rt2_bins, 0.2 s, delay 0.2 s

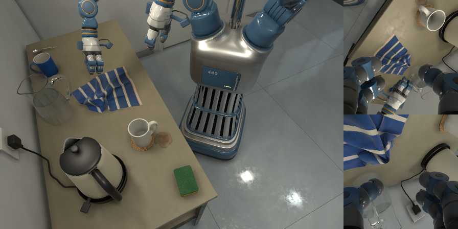R 463 -486 977, 62 17 -76, 40 77 50, 44, tips 0 -34 116, 15 32 117, -15 33 117. L 423 -209 1146, 20 -24 -95, 98 3 20, 46, tips 0 35 116, 16 -34 117, -15 -33 118. Camera 951 52 1584, -51 -22 -83, -33 94 -4

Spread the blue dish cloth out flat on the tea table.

0 137 131 124 151 144 79 156 128 128 128 128 128 128 128 128 128 128 128 128 128 128 128 154 128 128 128 128 128 128 128 128 128
